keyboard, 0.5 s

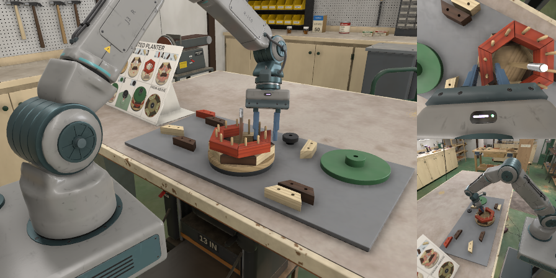R 138 341 766, -8 92 -39, -98 -1 19, 38. Base. Camera 426, -1 41 91, 100 4 0

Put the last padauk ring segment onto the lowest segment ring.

> r39 s1
